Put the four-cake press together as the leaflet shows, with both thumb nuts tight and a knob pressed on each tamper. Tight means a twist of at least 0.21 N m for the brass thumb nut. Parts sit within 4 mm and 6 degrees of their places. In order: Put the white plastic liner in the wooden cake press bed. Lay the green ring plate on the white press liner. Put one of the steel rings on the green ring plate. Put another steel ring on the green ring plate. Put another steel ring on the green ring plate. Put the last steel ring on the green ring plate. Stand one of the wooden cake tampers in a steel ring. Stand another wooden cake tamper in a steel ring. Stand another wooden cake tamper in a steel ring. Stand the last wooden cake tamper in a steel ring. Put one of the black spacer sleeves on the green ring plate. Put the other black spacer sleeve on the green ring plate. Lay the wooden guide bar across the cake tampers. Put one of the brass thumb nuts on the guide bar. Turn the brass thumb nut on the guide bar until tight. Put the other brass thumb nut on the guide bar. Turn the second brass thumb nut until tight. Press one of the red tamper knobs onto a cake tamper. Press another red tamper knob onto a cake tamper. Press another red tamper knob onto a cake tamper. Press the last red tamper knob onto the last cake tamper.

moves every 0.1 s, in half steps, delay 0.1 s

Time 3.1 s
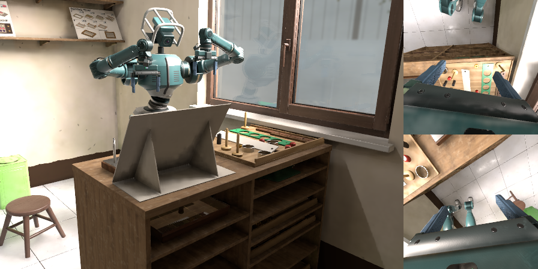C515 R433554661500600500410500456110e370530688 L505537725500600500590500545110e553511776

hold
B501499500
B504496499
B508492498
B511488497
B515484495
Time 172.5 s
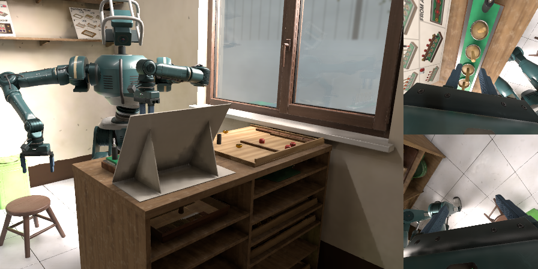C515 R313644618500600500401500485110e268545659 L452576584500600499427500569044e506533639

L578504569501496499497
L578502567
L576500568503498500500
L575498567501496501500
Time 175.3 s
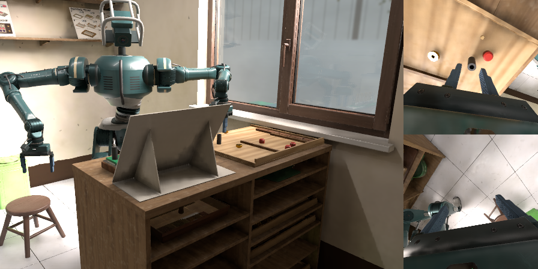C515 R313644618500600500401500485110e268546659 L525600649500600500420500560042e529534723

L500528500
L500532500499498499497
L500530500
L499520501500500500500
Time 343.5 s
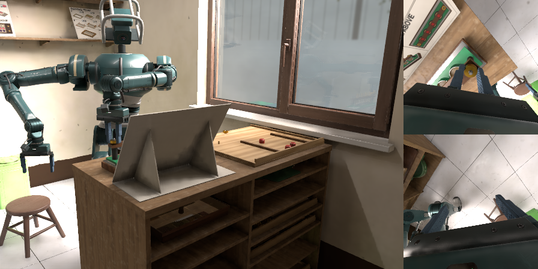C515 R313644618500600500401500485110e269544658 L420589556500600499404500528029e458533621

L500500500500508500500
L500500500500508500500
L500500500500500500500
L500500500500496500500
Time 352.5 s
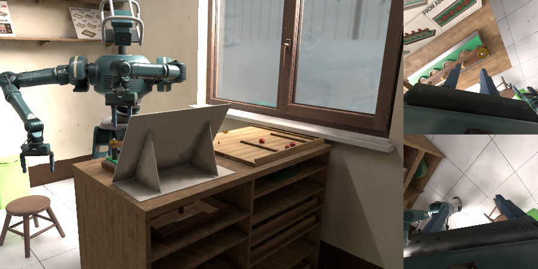C515 R313644618500600500401500485110e268545659 L429575566500600499400500500044e476527624

L571500579501486499500
L575502581501488499500
L579504582503488500504
L579504582503486500500
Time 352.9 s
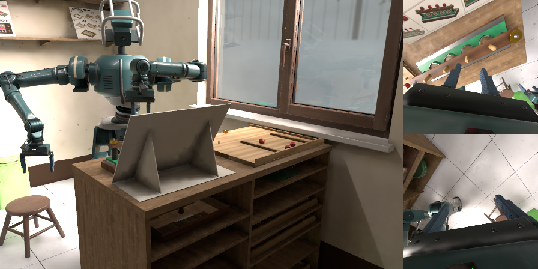C515 R313644618500600500401500485110e268545659 L444575582500600499400500491044e498527634

L576504579503486500500
L571502576503486500497
L566502575501486501500
L565502576500488500500
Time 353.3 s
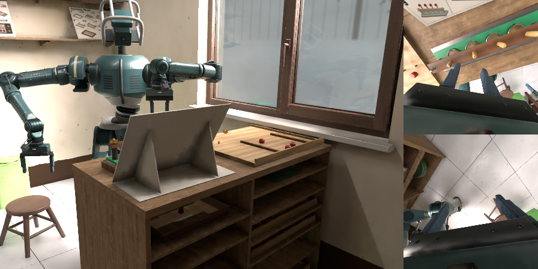C515 R313644618500600500401500485110e268545659 L460575600500600499402500481045e515529650

L566502578501488499500
L569500578503486500500
L571500576503486500500
L572500578501488499500
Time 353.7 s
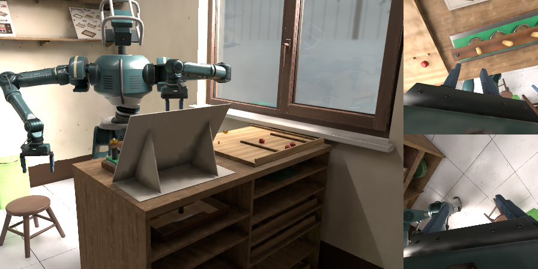C515 R313644618500600500401500485110e268545659 L476575618500600499405499470045e529531675

L569502578501488499500
L566506581501486499500
L565512585503488500500
L562518588501488501500
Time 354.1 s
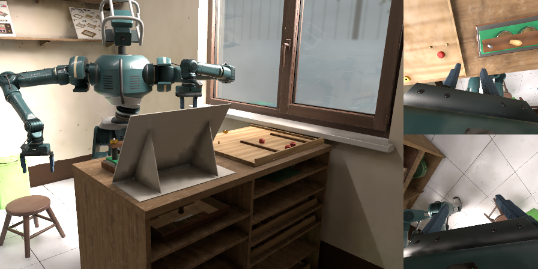C515 R313644618500600500401500485110e268545659 L489576634500600500408500462045e533533693

L556522587500488500500
L553520587501486499500e473520625
L552516586501486499500
L552518586500488500500e451522616
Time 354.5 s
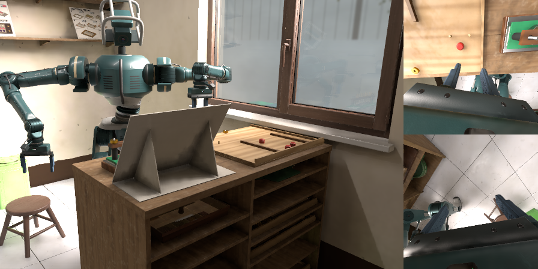C515 R313644618500600500401500485110e268545659 L501580653500600500412500453045e529536721

Re500496497 L552520586500488500500
L552522586501488499500e434516602
L551520584501488499500
L552522586501486501500
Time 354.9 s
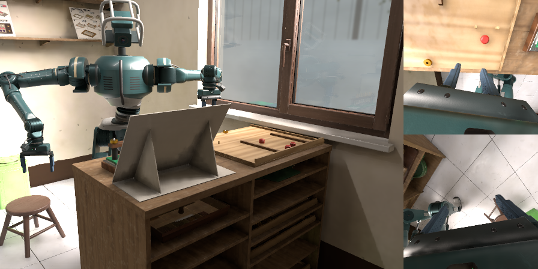C515 R313644618500600500401500485110e268545659 L512584671500600499416500445045e517540746

L555522586500486500500e424510571
L553526587501488499500
L553528585501488499500e434510547
L548536573501490499500
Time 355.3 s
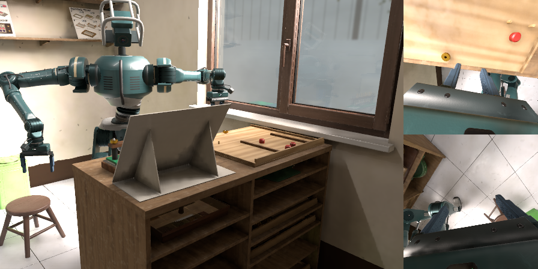C515 R313644618500600500401500485110e268545659 L523589690500600500422500438045e500542761

L540544556500494500500e466484522
L535548539e484462512
Re501498499 L528546529
L517542517
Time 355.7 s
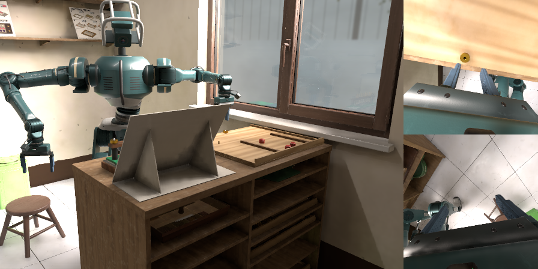C515 R313644618500600500401500485110e268546659 L533600704500600500425500434045e492538767

L508540509e503488497
Re500502500 L501532501e507484496
L500522500
hold
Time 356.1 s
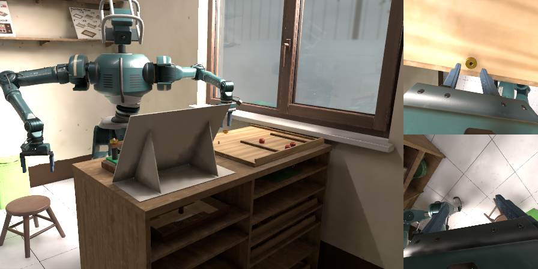C515 R313645618500600500401500485110e268545659 L534608706500600500425500434045e493536766

L501500499
hold
hold
L501514499500500500496e510480493
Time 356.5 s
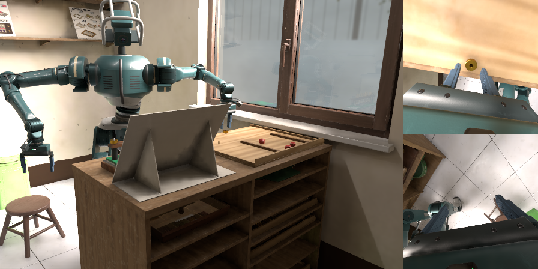C515 R313644618500600500401500485110e268545659 L535608706500600500425500434045e493536766

L501528499501498499500e517470489
L501528499501498499496e519476488
L503522497
L503514497e510492493
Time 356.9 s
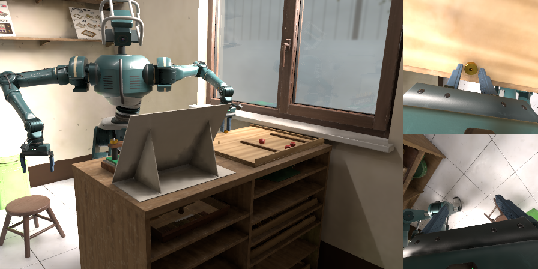C515 R313644618500600500401500485110e268545659 L535613705500600501426501433038e496532764

hold
hold
hold
L500500500500500500494
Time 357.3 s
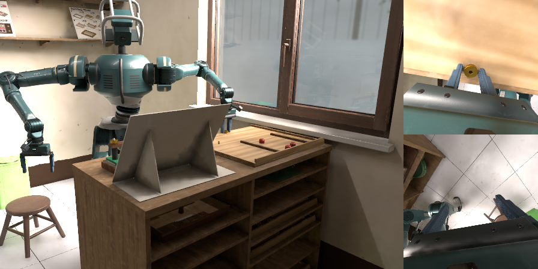C515 R313644618500600500401500485110e268545658 L535614705501600500426501433038e497531763

Le501492499
hold
Le503490497
hold
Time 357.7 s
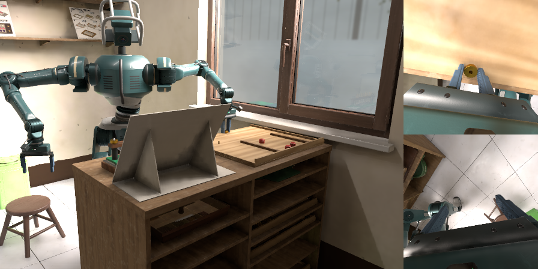C515 R313644618500600500401500484110e268545659 L535614705501600500426501433032e498529763

hold
hold
L500500500500500500494
hold
hold
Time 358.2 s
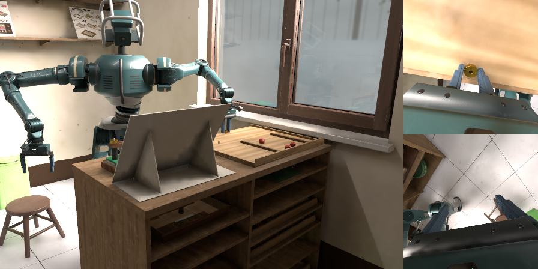C515 R313644618500600500401500485110e268545659 L535614705501600500426501433030e498529763

hold
L500500500500500500494
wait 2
L500486500e500480497
L500468497e500462494
L497454491500498500500
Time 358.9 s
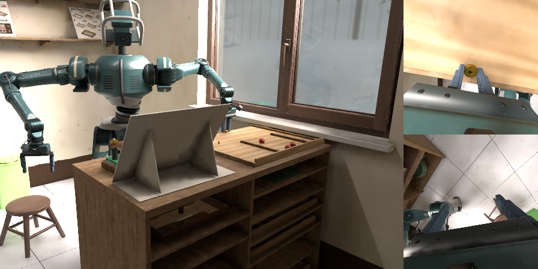C515 R313644618500600500401500485110e268545659 L535611705501600501426501433029e498525762

L493446481499494501500
L478446457499486501500
L463448433500480500500
L455450421501476501500
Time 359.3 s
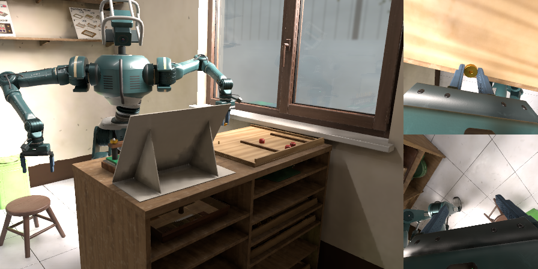C515 R313644618500600500401500485110e268545659 L531600696501600500432500426029e500521760

L454450420501474501500e545502466
L454450420500474500500
L456448420500474500500
L455450421499474501500
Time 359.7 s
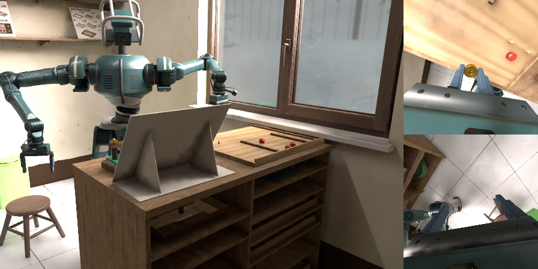C515 R313644618500600500401500485110e268545659 L521588679501600501448501415029e510521752

L452452421499474501500
L451460420499474501500e561520422
Re499502501 L448468417500474500500
L448480411500474500500e559530391
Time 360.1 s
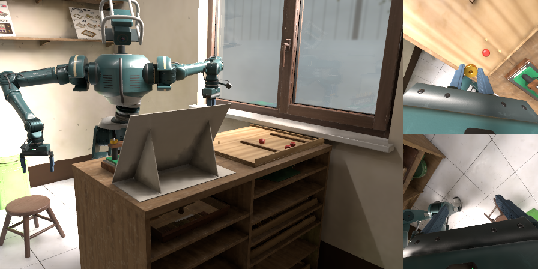C515 R313644618500600500401500485110e268545658 L511579661500600500465500406029e523526735

L448490411500474500500
L447496413499474501500
L444504415499474501500
L442500414500474500500
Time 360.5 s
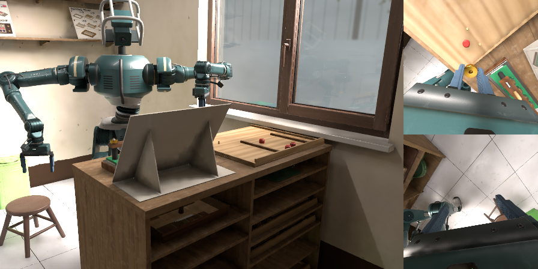C515 R313644618500600500401500485110e268545659 L501578644500600500481500402029e531531715

L441496413500474500500e503540367
L445494417500476500500
L452492424499480499500
L457494435499482499500
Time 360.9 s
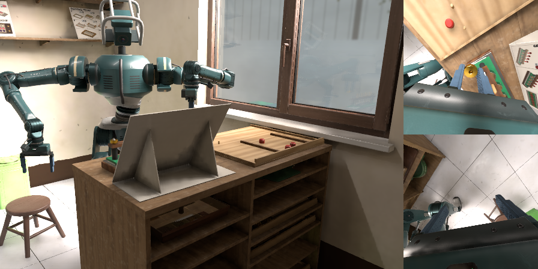C515 R313644618500600500401500485110e268545658 L489577626500600501499501400029e532540688

L463496450499484501500
L475506466499490501500
L486518480500494500500
L495524491500498500500
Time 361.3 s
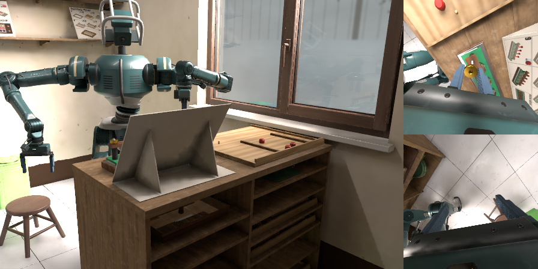C515 R313644618500600500401500485110e268545658 L482578616500600500509500400029e528543672

L499520496
L500512500
hold
hold
